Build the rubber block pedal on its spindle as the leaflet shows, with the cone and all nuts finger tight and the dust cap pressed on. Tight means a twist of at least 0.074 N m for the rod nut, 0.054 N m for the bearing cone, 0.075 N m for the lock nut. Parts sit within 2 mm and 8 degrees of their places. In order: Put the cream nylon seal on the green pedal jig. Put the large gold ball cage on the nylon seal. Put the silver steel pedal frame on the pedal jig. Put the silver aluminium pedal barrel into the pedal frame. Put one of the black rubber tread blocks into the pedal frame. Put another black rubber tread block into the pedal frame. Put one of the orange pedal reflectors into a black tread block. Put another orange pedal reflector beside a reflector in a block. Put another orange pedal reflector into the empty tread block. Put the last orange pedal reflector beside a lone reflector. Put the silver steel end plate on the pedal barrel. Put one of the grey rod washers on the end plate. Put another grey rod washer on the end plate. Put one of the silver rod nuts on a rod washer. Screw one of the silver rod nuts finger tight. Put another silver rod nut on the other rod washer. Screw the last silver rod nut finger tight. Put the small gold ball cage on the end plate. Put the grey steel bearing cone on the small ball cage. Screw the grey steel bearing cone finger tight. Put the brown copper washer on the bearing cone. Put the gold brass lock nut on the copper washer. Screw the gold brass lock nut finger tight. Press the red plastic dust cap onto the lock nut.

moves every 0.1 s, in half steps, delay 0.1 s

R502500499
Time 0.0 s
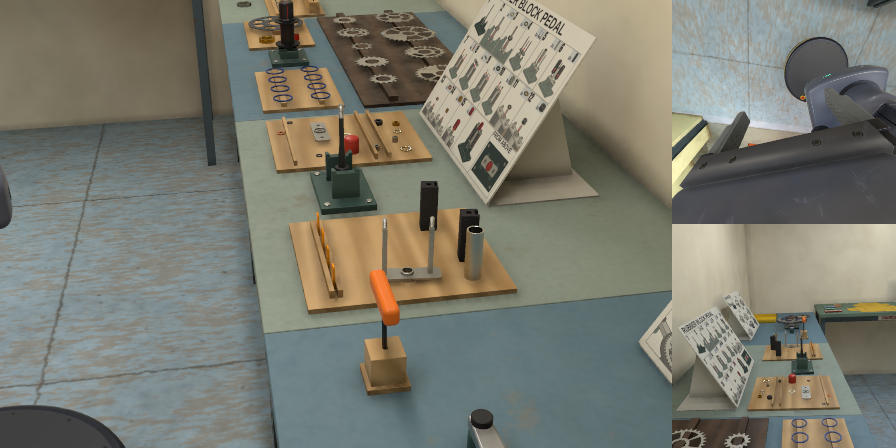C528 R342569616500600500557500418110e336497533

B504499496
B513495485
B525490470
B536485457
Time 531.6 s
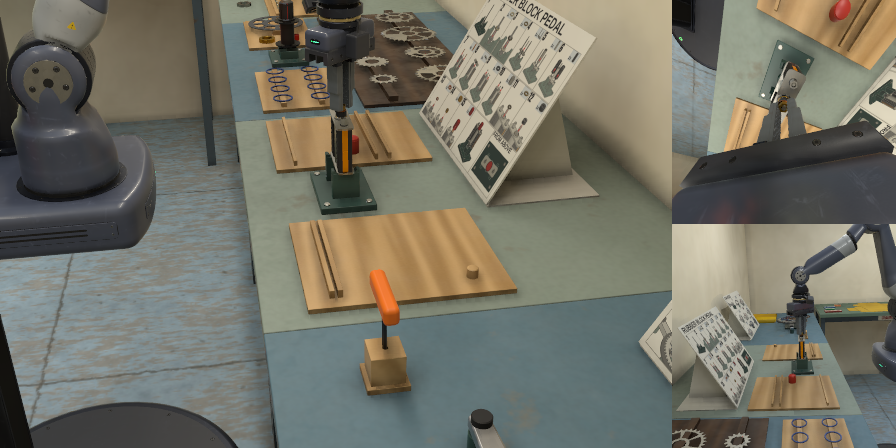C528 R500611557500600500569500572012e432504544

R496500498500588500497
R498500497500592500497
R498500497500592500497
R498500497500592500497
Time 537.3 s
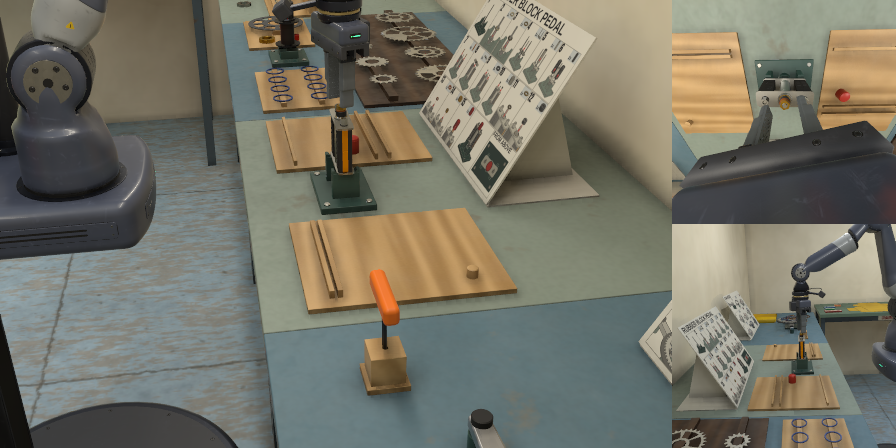C528 R499608557500600500458500591038e430503543

R499470513500490500500
R500482517500484500500
R501496523500476500500
R505506528500472500500
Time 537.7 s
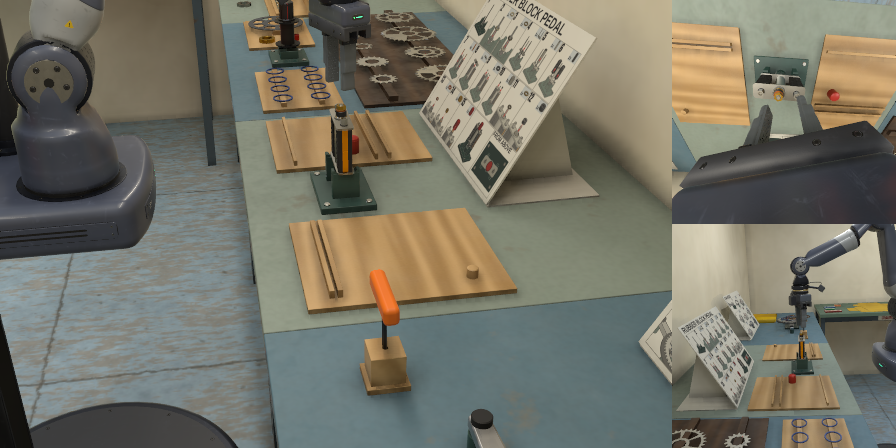C528 R500602560500600500449500586038e428502544

R506512530500470500500
R504514531500468500500
R503514534502468499500
R502514532502468499500
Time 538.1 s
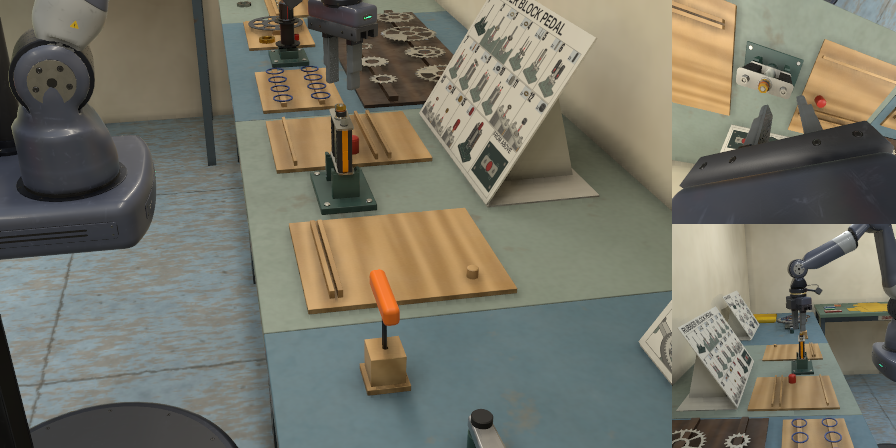C528 R501605566500600500432500574038e430503546

R501514531500468500500
R502512532500468500500
R502514532500468500500
R502514532500468500500
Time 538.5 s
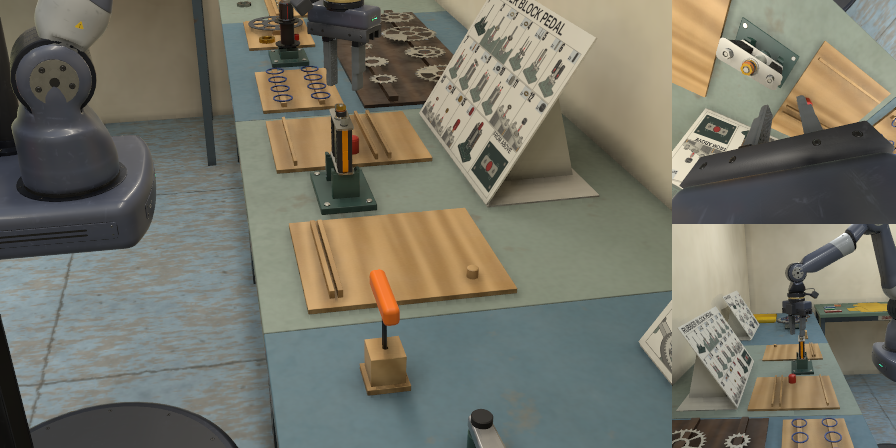C528 R501608574500600500415500552038e433505550

R503514534502466499500
R503516534502466499500
R502516532500468500500
R502514532500468500500
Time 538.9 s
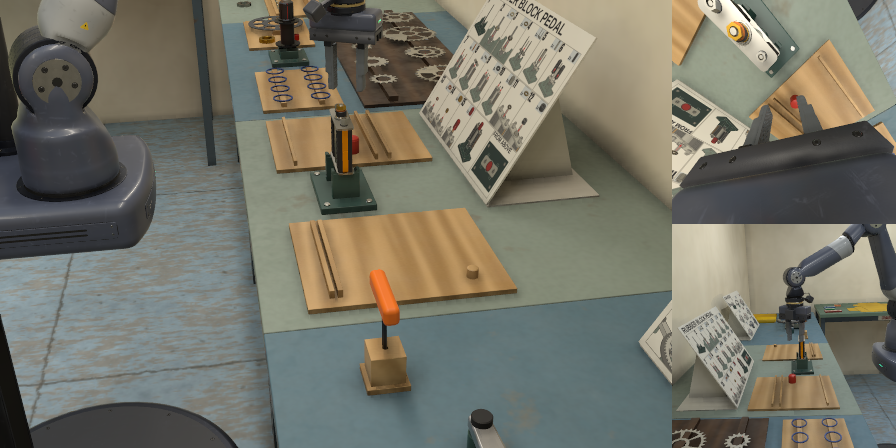C528 R502612581500600500405500532038e436507554

R503512534500468500500
R502514532500470500500
R501518531502470499500
R500528529503474501500
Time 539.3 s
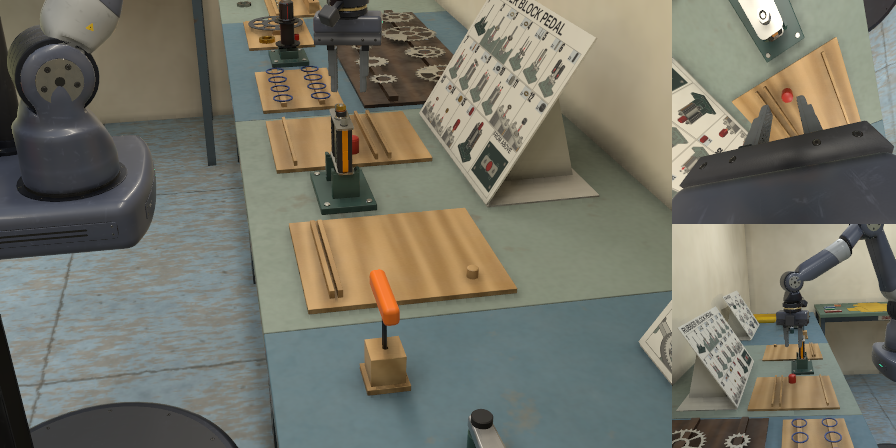C528 R503615590500600499400500505038e439510558

R501538526501478502500
R502546518500484500500
R503550508502490499500
R502554506500492500500
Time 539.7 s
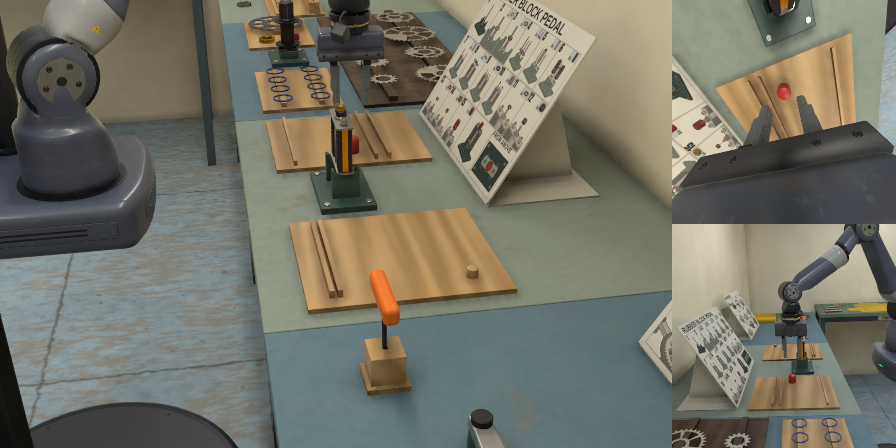C528 R504625595500600500401500490038e444514562

R500554507500494500500
R499544506502496499500
R497534502502496499500
R497522499
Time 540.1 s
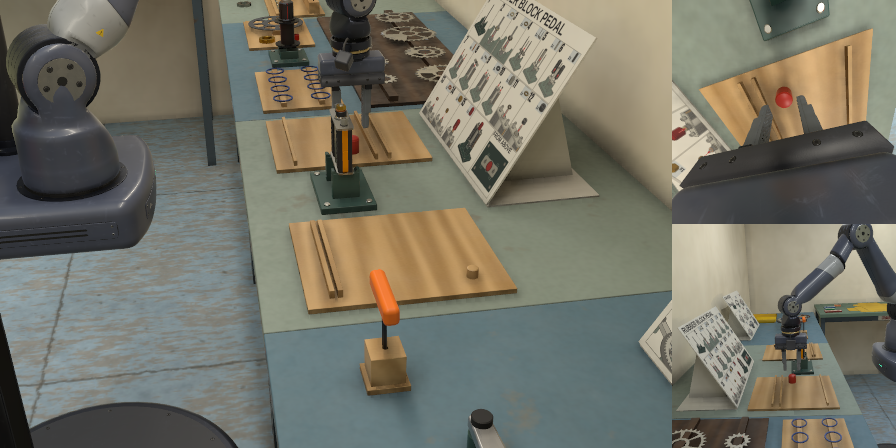C528 R504636596500600500401500485038e449519566

R500512500500498500500
hold
R499500498
hold
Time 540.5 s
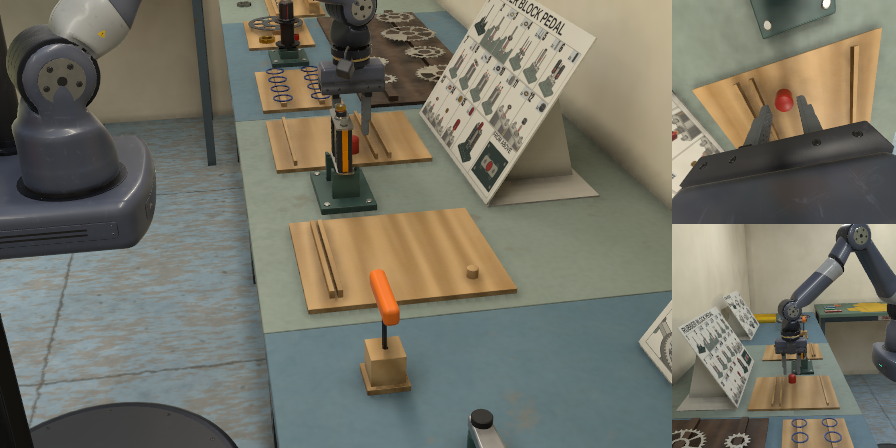C528 R504638597500600500401500484038e451521567

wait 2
R498500497
R498502497
R498508497
R499512498
R499516498
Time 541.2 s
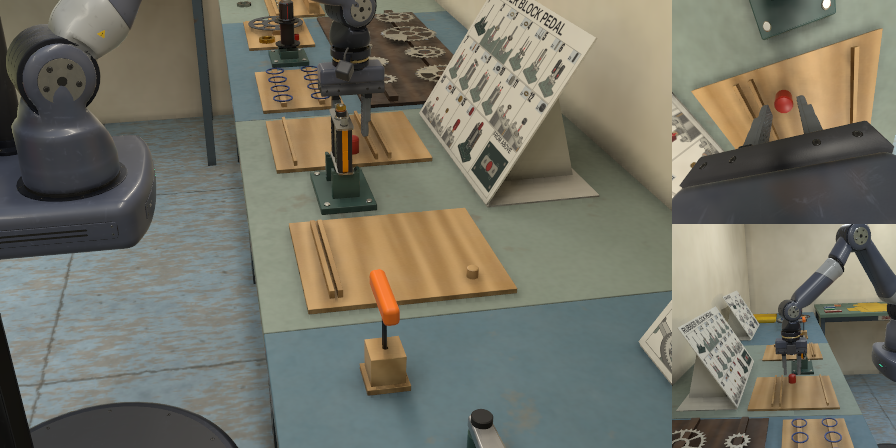C528 R504639596500600500401500484038e451521567

R499516498
R499516498
R499514498
R499510498
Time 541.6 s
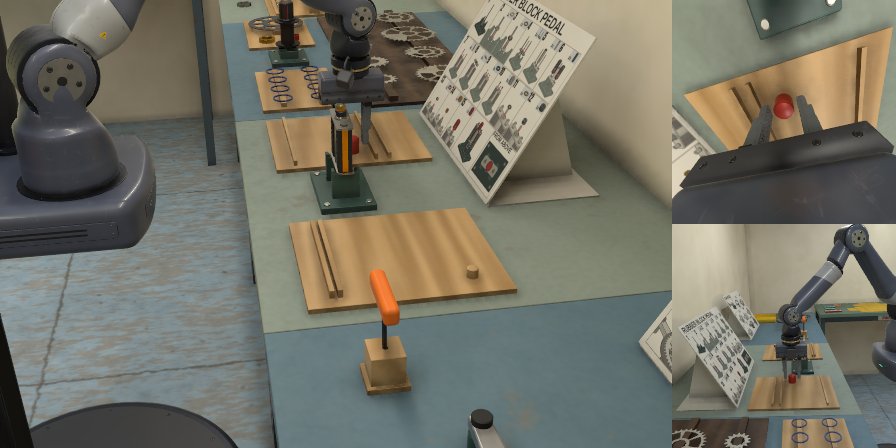C528 R504643596500600500401500484038e453523568

R499504498
R499502498
R499500498500500500494
hold
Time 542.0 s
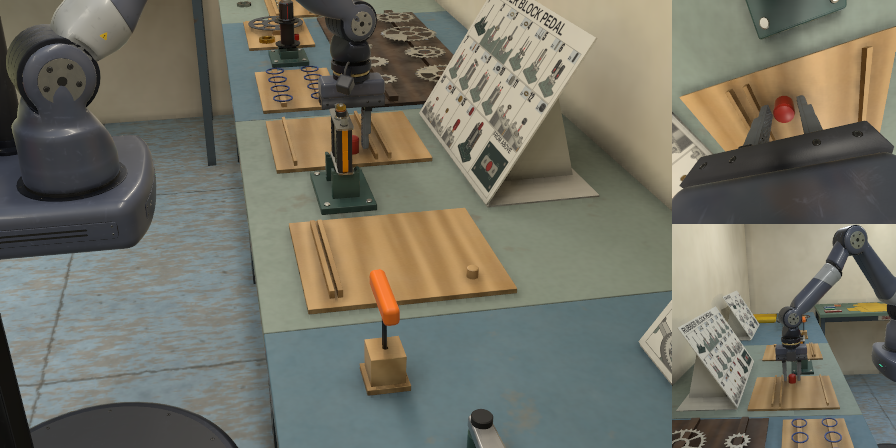C528 R504645596500600500401500484038e454524568

R499498498500500500494
hold
R499498498500500500494
hold
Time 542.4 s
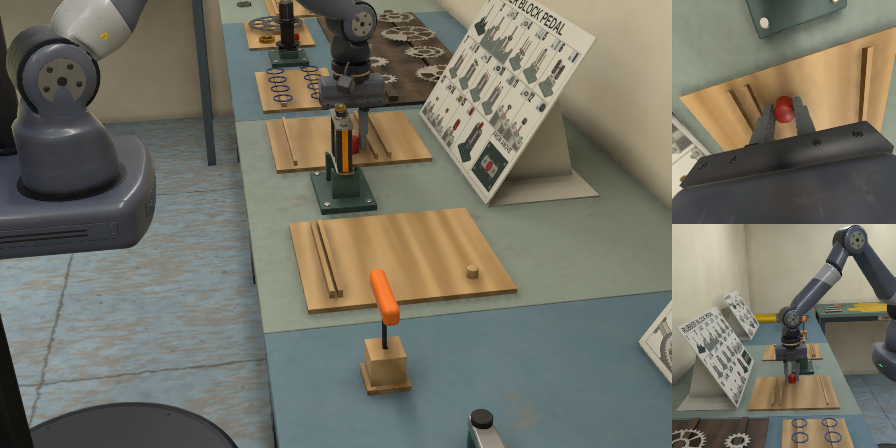C528 R504645596500600500401500484027e454524568

hold
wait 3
R499492498
R497486499
R497474499
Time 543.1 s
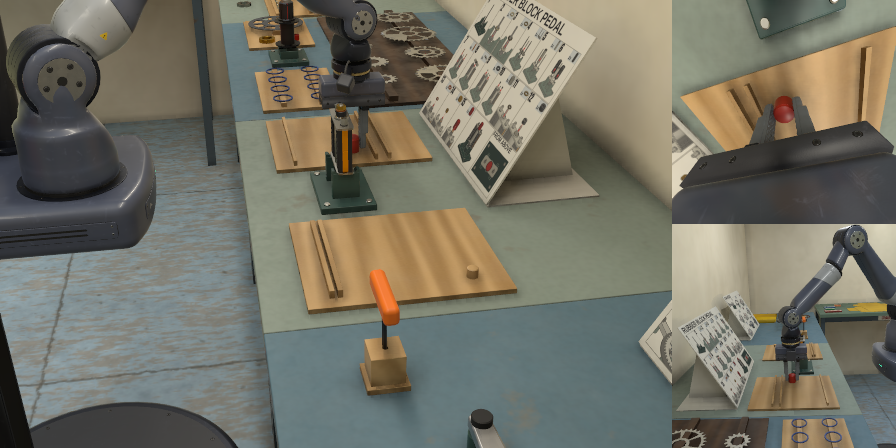C528 R504644596500600500401499484026e454524568

R497462499
R497448499
R498440497
R497436488
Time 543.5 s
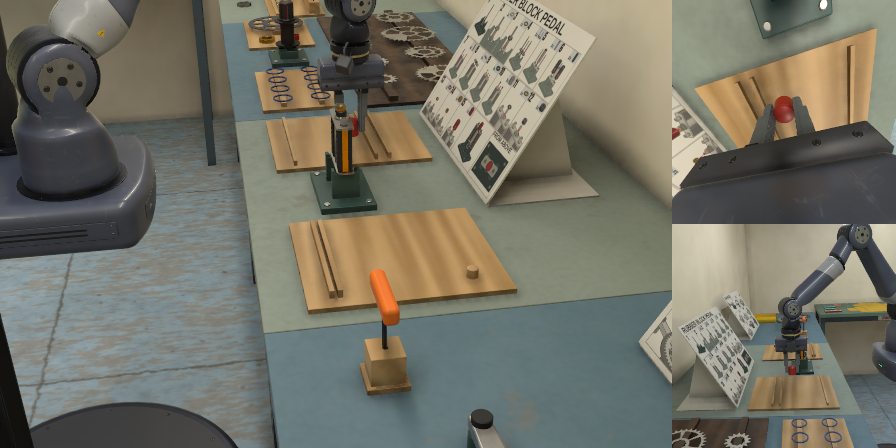C528 R504635597500600500401500484026e450520567

R497434478
R495434460
R492436445
R490438439
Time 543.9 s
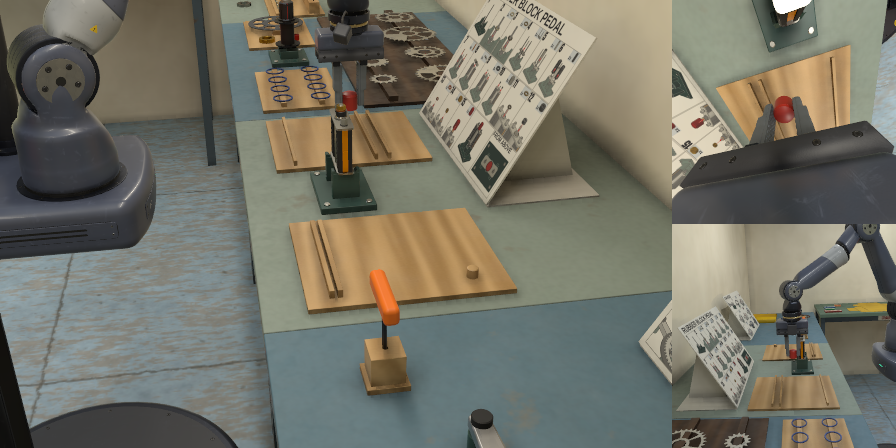C528 R503621590500600500401500484026e443513561

R491438436
R491438436
R492440438
R493450442
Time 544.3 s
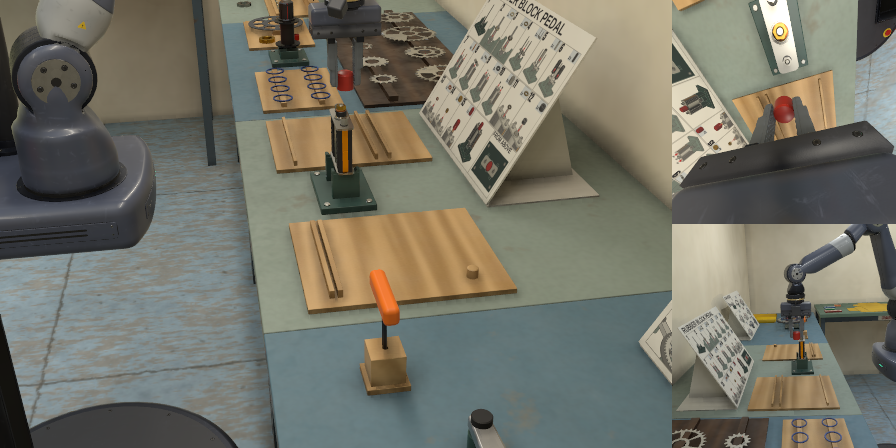C528 R501607577500600500401500484026e434506552

R495462446
R494478444
R492492445
R495500453
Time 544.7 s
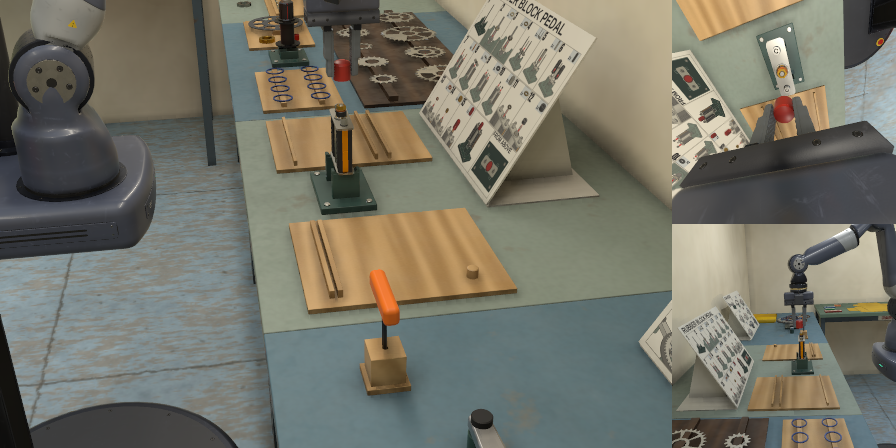C528 R500600565500600500401500484026e428503546

R496506462
R498510472
R496514483
R497516492
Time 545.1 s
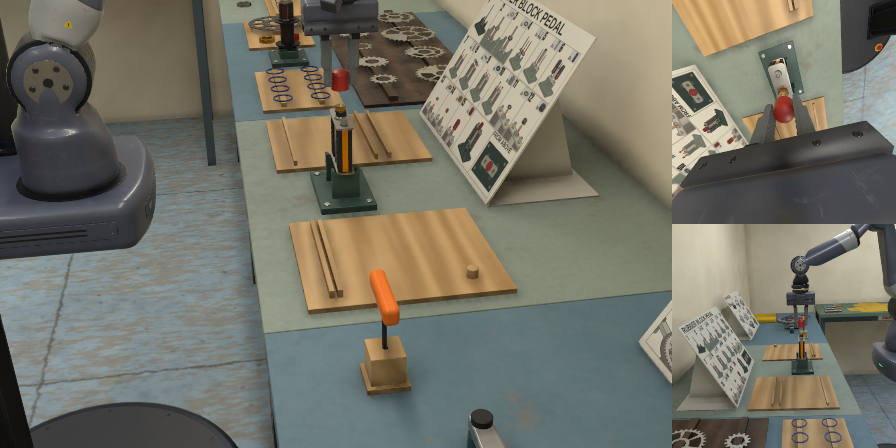C528 R499602557500600500401500484026e427502543

R501516497
R500516500
R500516500
R500516500
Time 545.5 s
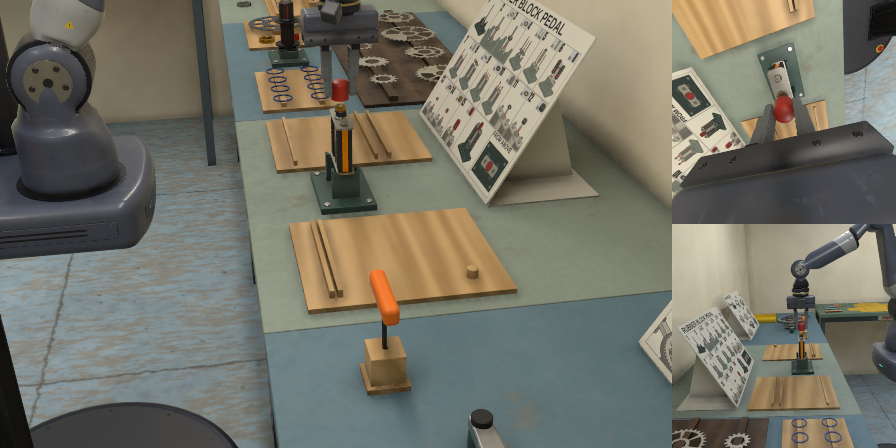C528 R499606557499600500401499484026e429503543

R497514499
R497508499
R499504498
R499502498
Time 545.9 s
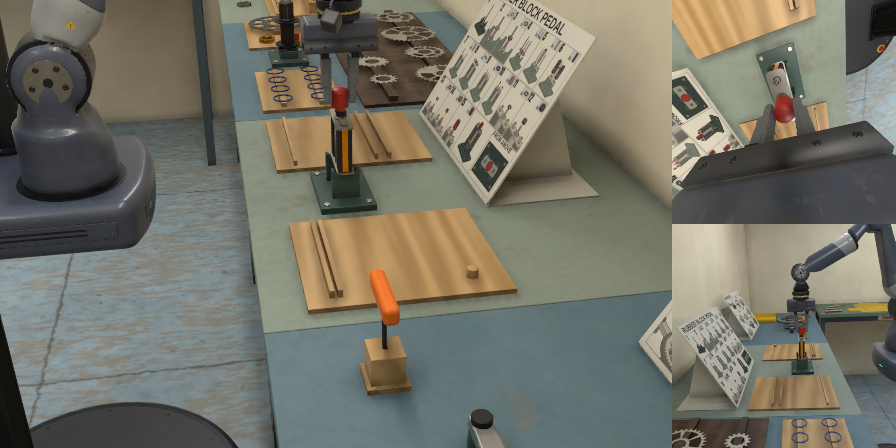C528 R499609557499600500401499484026e430503543

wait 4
R500498500
R502500499
R502504499
R501508497
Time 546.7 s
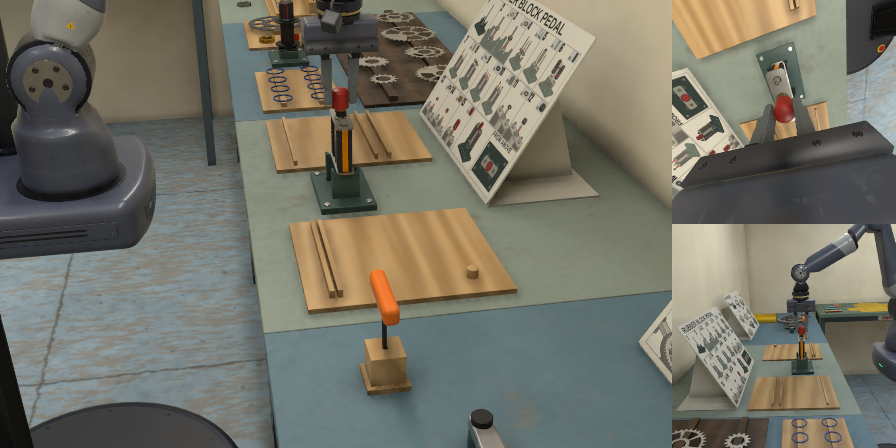C528 R500609557500600500401500484026e431503543

R499508498
R499508498
R499508498
R499508498
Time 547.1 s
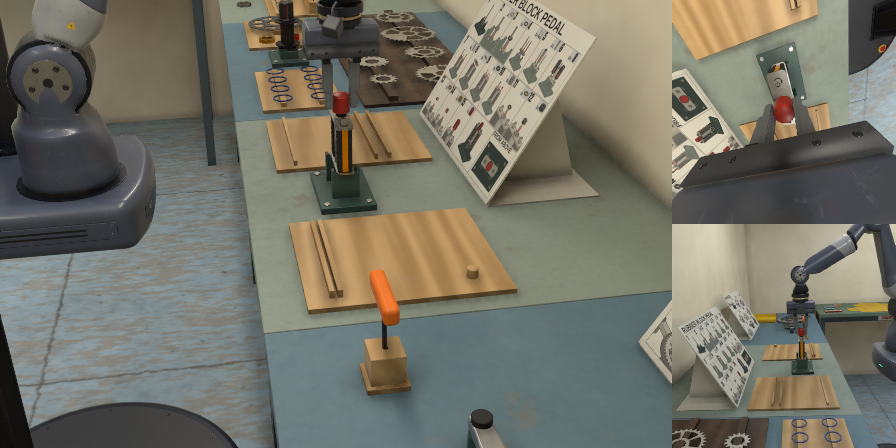C528 R500611557500600500401500484026e432504544

R499506498
hold
hold
hold
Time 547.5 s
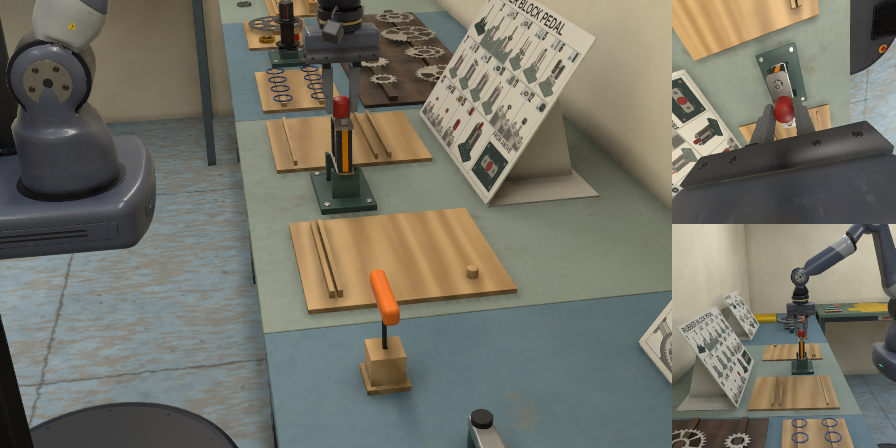C528 R500612557500600500401500484026e433504544

hold
R498498501
R499498503
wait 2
R499500498
R499502498
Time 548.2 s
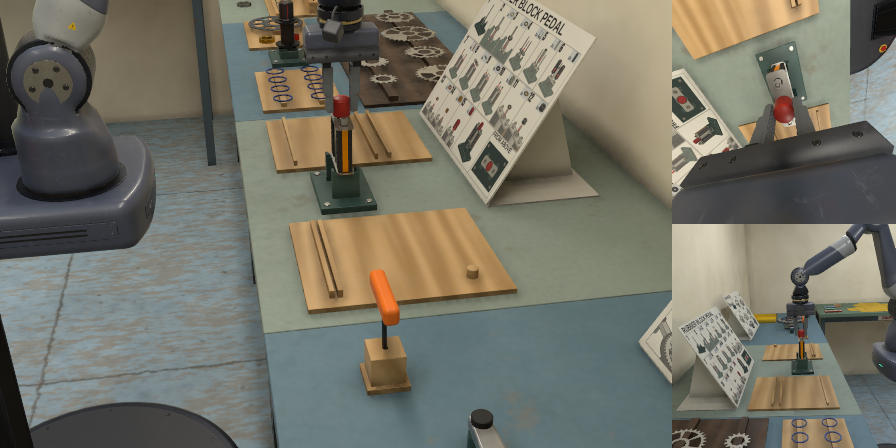C528 R500612557500600500401500484026e433504544

hold
R499502498
hold
hold
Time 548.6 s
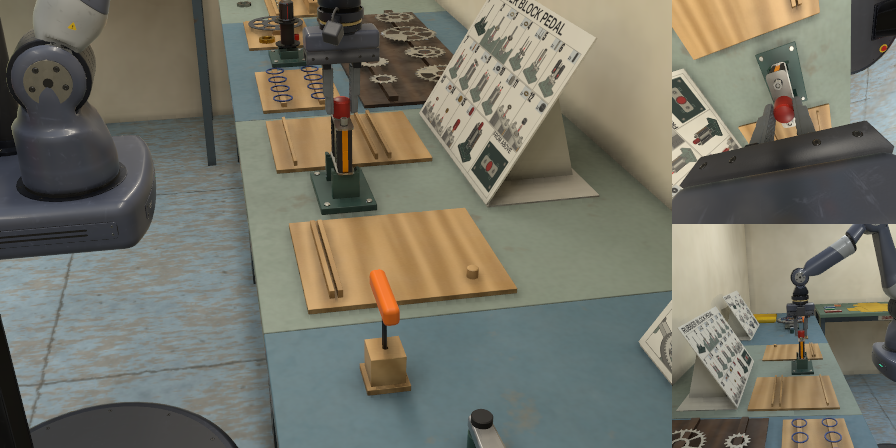C528 R500613557500600500401500484026e433504544

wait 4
R498500501
hold
R500502500
R499504498
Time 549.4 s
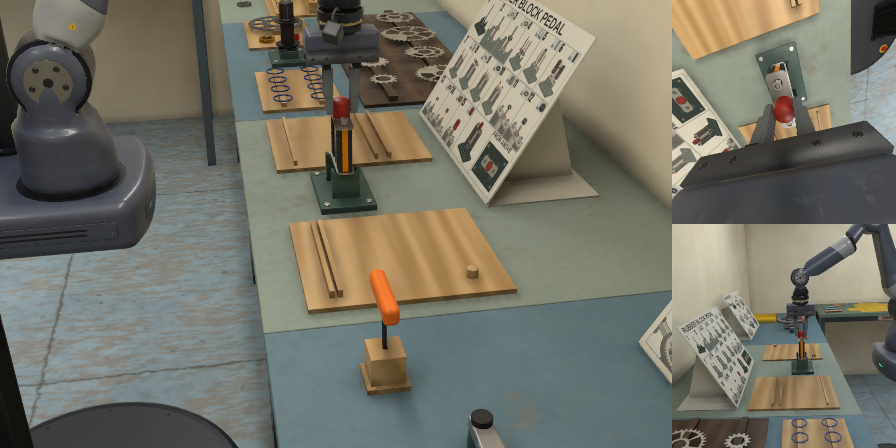C528 R500613557500600500401500484026e433504544

R499506498
R499506498
R499506498
hold
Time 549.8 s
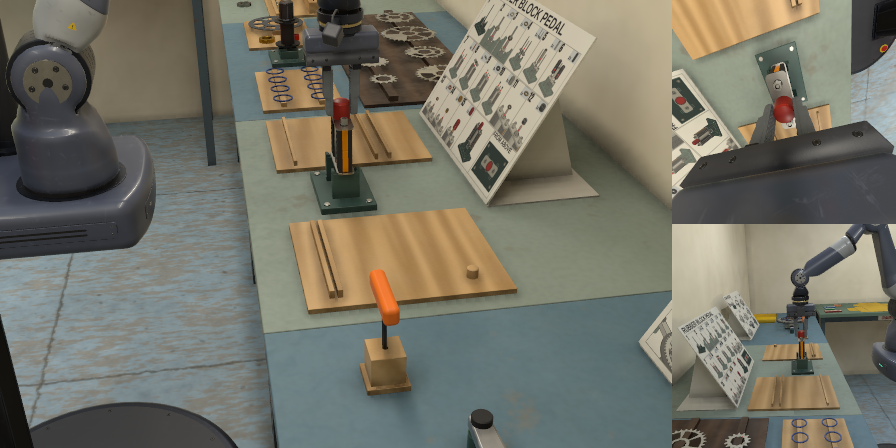C528 R500613557500600500401500484026e433504544

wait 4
R499508498500500500492
hold
hold
R499508498
R499510498
R500512500
R500514500
hold
hold
hold
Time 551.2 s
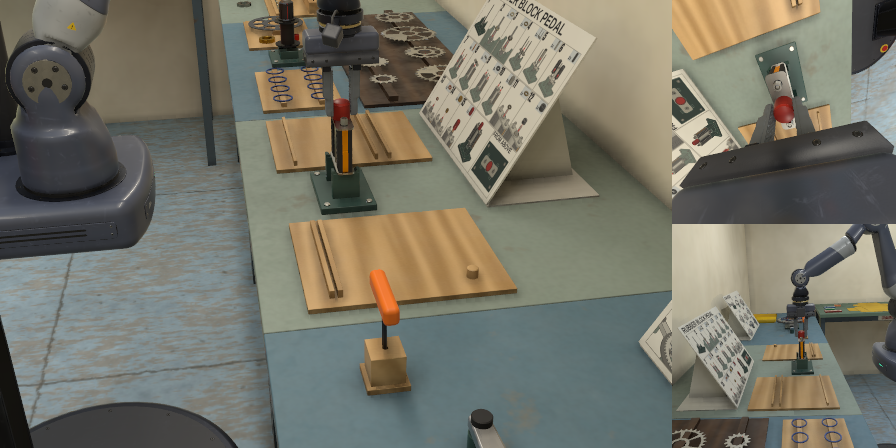C528 R500613557500600500401500484026e434505544

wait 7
R499510498
R499508498
R500506500
R500502500
hold
R500500500
hold
hold
hold
R500500500502500499509
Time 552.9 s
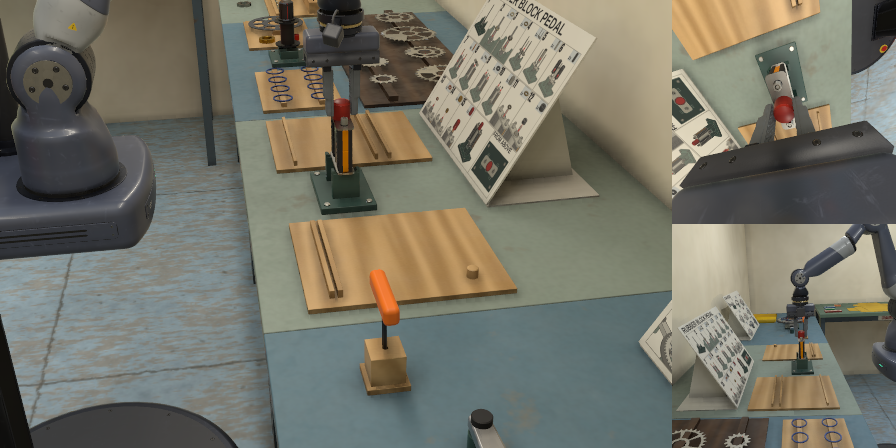C528 R500613557500600500401500484026e433505544

hold
hold
R500498500499500498509
hold
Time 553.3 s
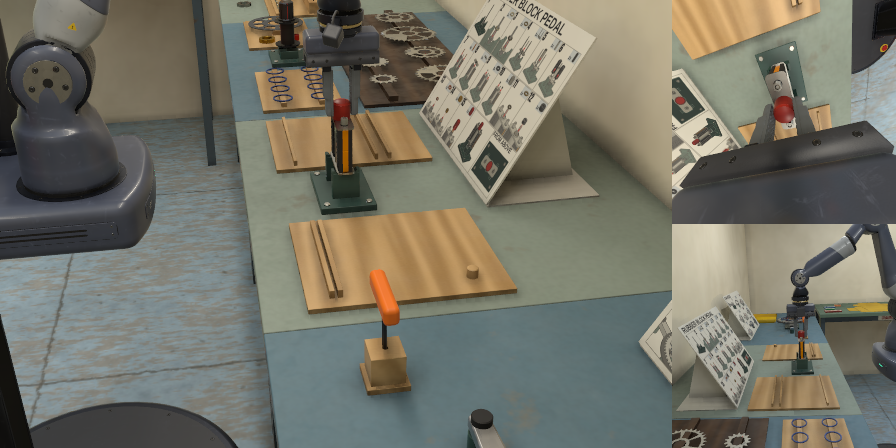C528 R500613557500600500401500484027e433505544

R499496498
R499494498
R499492498
R499492498
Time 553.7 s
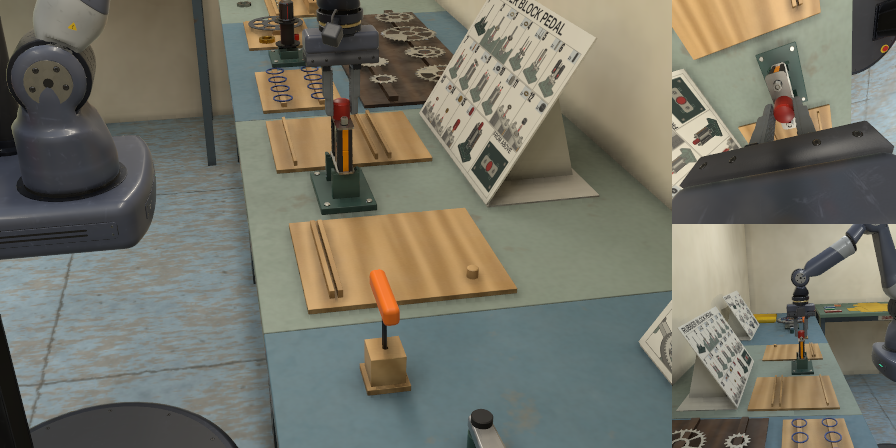C528 R500613557500600500401500484027e433504544

R499490498500500500509
hold
R499492498
hold
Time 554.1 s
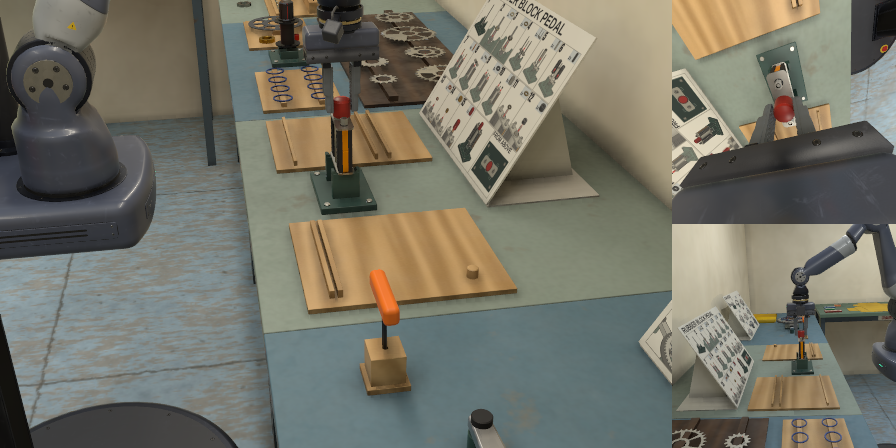C528 R500612557500600500401500484027e432504544

hold
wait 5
R499498498500500500492
hold
R500496500
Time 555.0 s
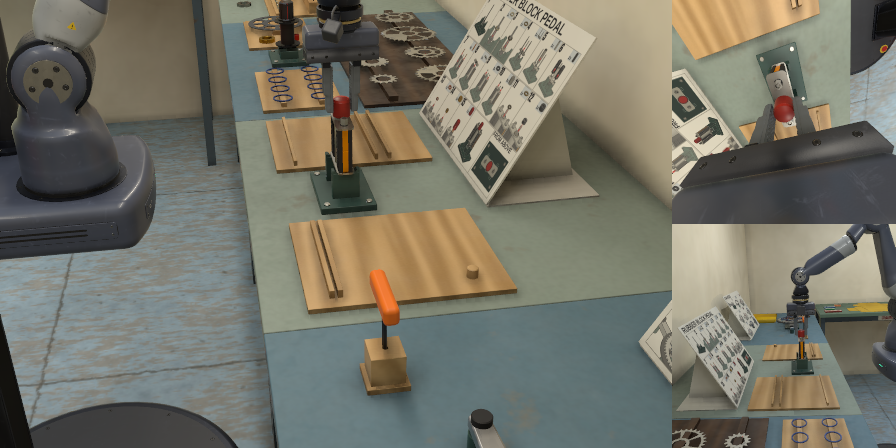C528 R500612557500600500401500484027e432504544

R500494500
R497488499
R497480499
R499478498
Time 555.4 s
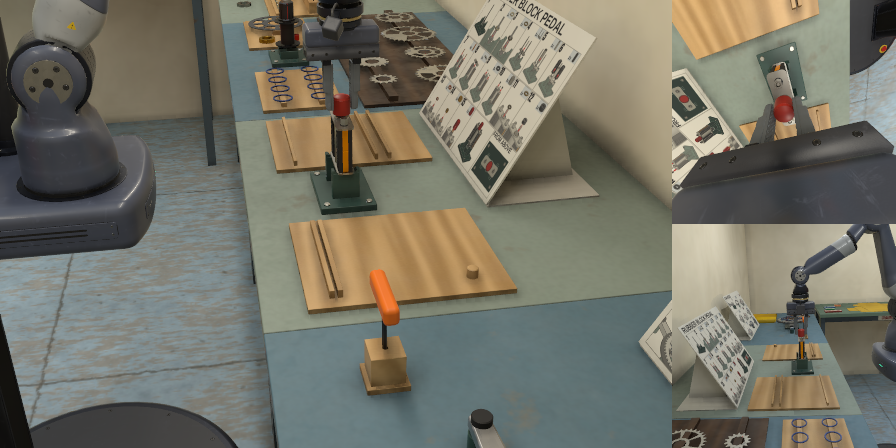C528 R500611557500600500401500484026e432504544

R501482497
R499486498
R497490499
hold
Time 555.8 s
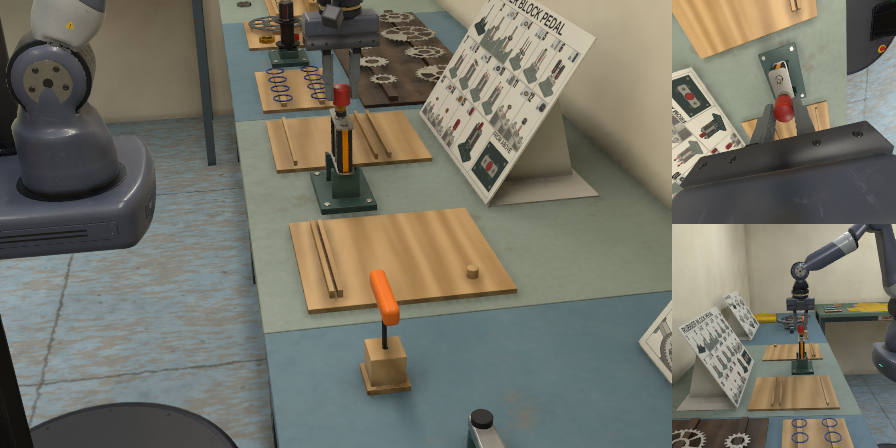C528 R500607557500600500401500484026e430503543

hold
hold
R499504498
R499510498
R500512500
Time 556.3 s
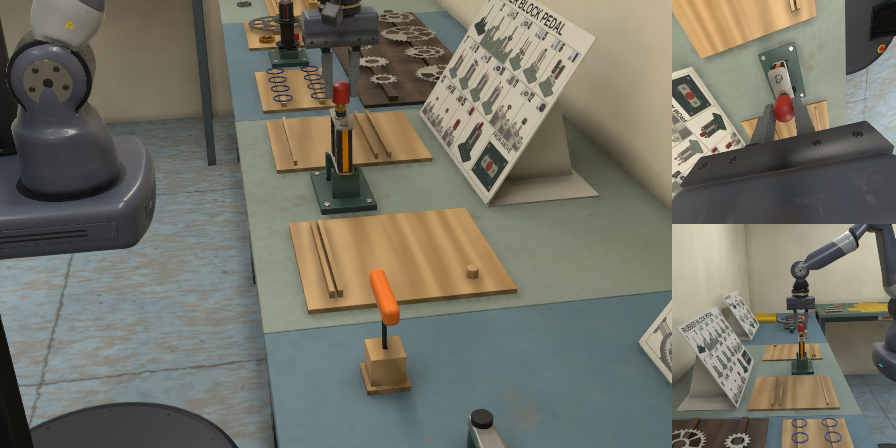C528 R500606557500600500401500484026e429503543

R500514500
R499514498
R499512498
R499510498
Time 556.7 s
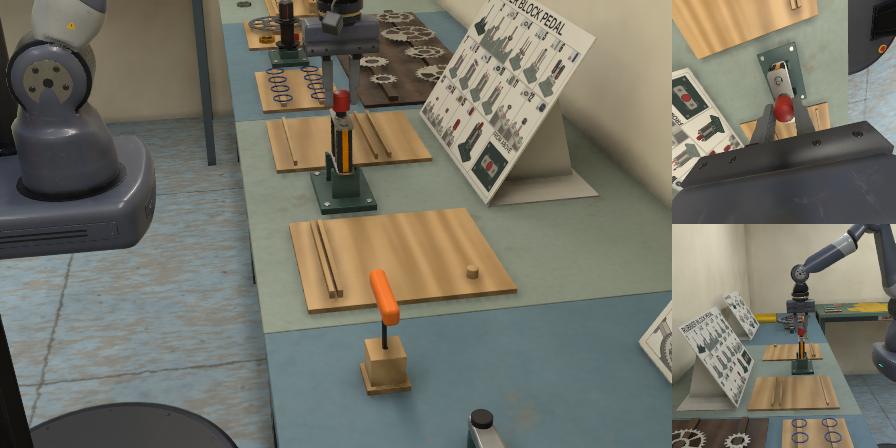C528 R500610557500600500401500484026e431504544

R500508500
R500506500
hold
hold
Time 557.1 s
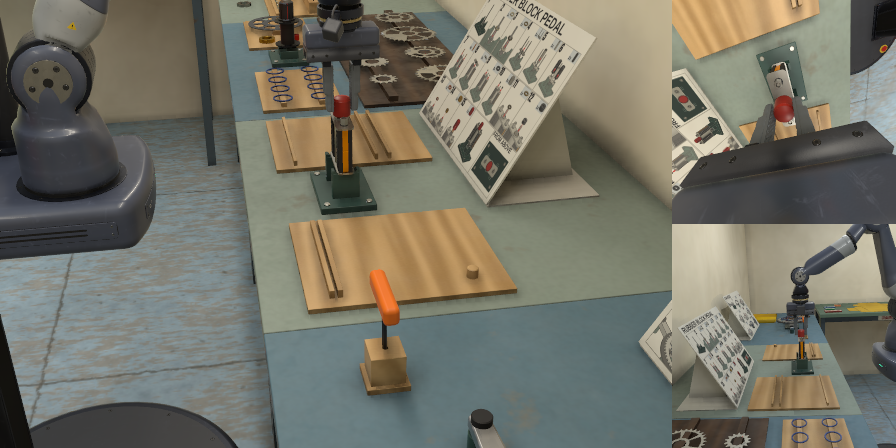C528 R500612557500600500401500484026e432504544

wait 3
R499498498
R498498497
R498500497
R497502499
R497504499
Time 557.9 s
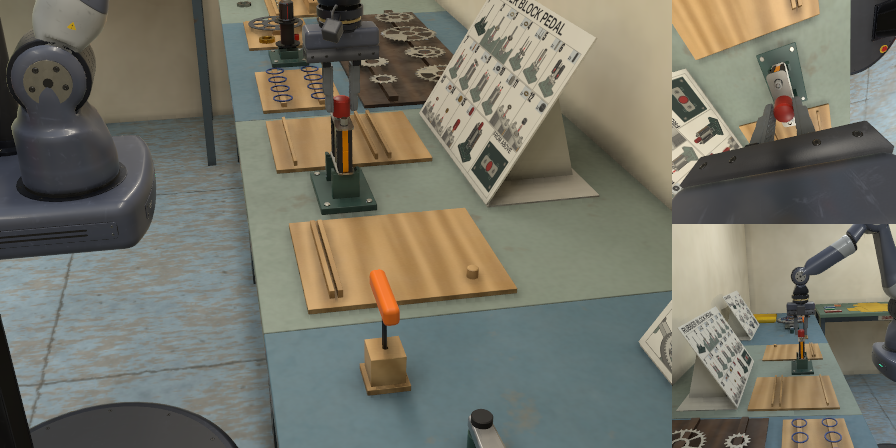C528 R500612557500600500401500484026e432504544

hold
R499502498
R497502499
R497504499
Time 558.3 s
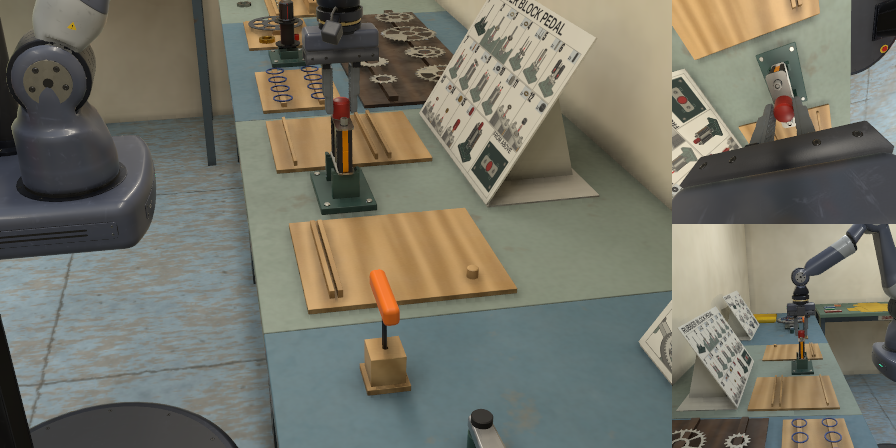C528 R500613557500600500401500484026e433504544

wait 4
R499504498500500500490
hold
R499506498
R499508498
R499510498
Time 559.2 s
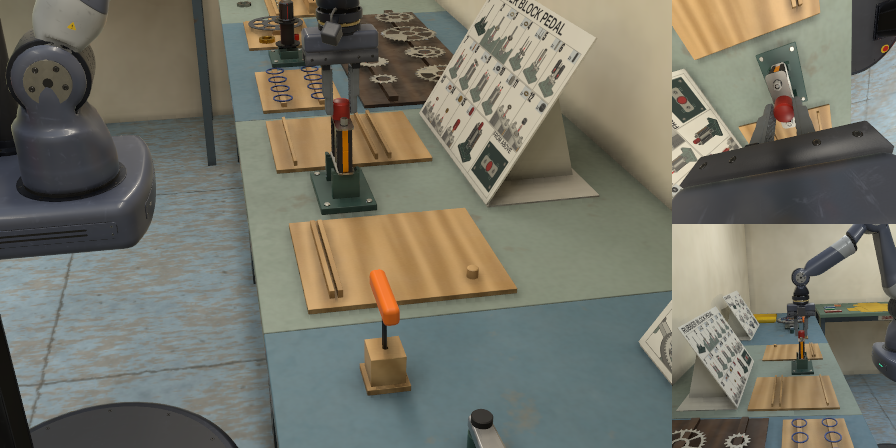C528 R500613557500600500401500484026e433504544

R499514498
R499514498
R499516498
R498518497
R498520497
hold
R498522497
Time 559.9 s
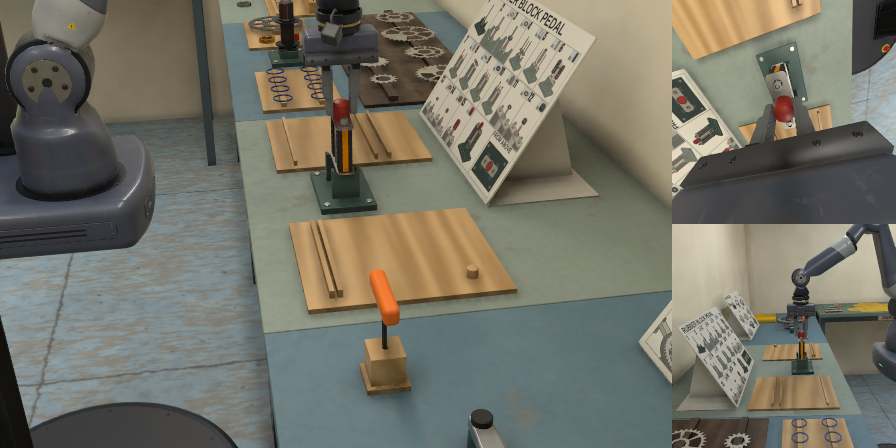C528 R500613557501600500401501484026e433504544

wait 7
R499522498
R499520498
R499518498
R498516497
R497512499
R497508499
R497506499
R497502499
hold
R499500498
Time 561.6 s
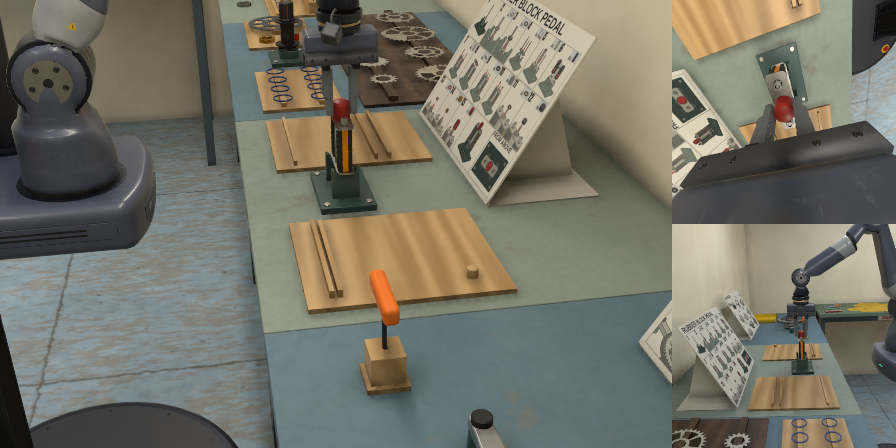C528 R500613557500600500401500484026e433504544

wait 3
R499500498501500502509
hold
R497500499500500500509
R497500499500500500509
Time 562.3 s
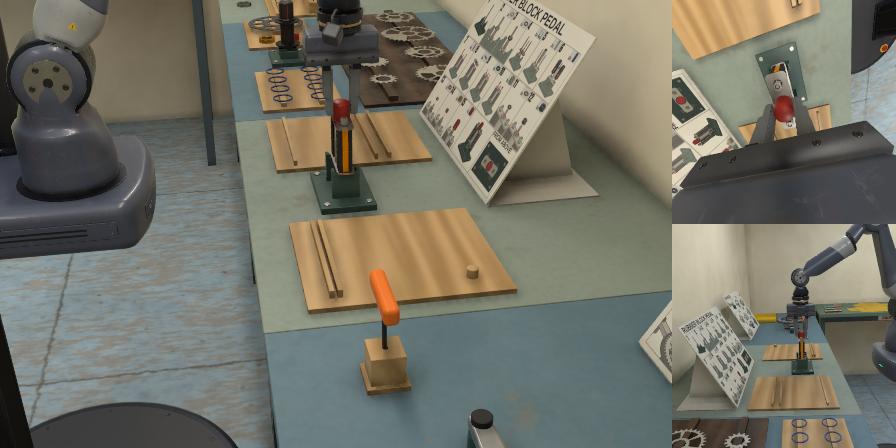C528 R500613557500600500401500484027e433504544

R499500498500500500509
R499500498500500500509
R499500498500500500509
hold
R499500498500500500509
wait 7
R499498498
hold
hold
hold
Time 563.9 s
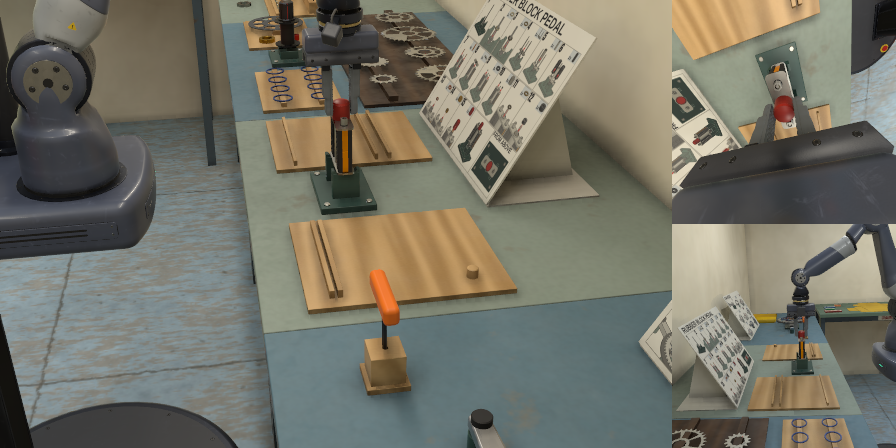C528 R500613557500600500401500484027e433504544

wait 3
R500496500
hold
hold
R499496498
hold
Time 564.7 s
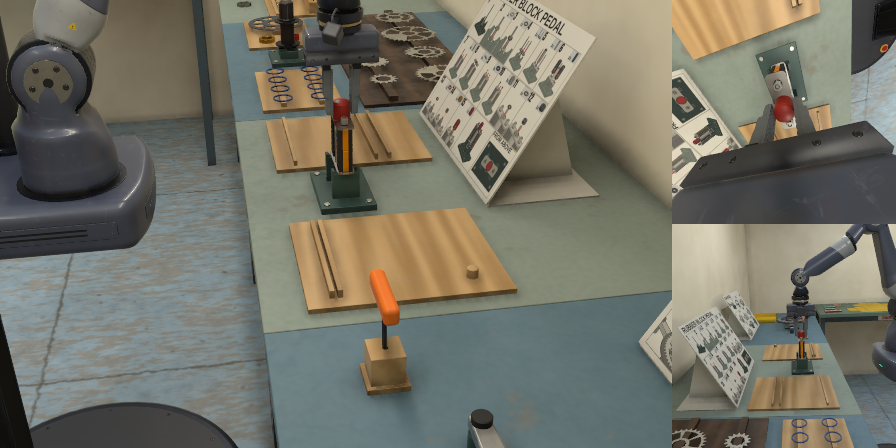C528 R500613557500600500401500484027e433504544

hold
R499496498
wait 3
R499498498
hold
R496500498
hold
R497500499
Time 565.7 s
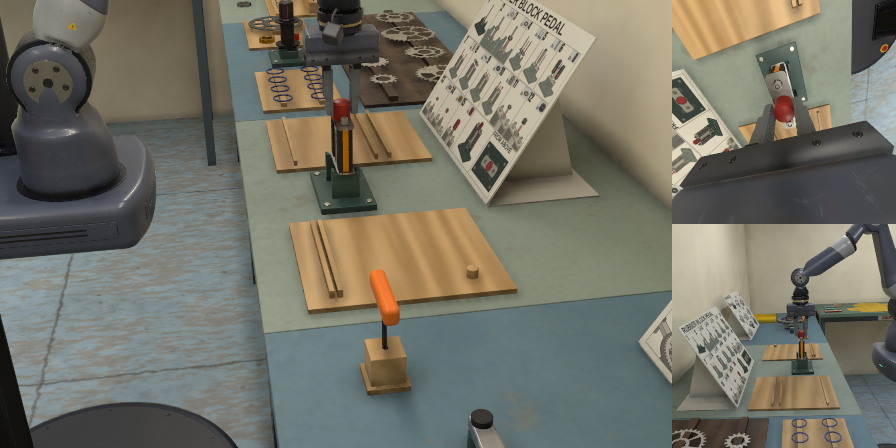C528 R500613557500600500401500484027e433504544

R498502501
hold
hold
hold
hold
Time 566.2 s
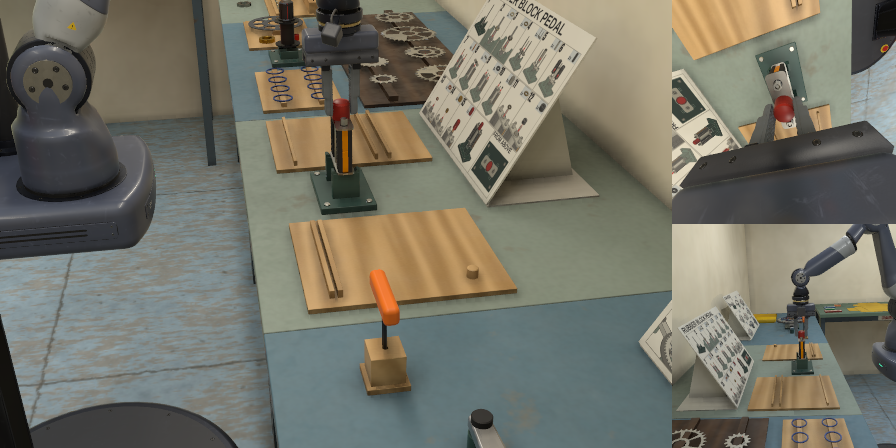C528 R500613557500600500401500484027e433504544

R498502501500500500518
hold
hold
hold
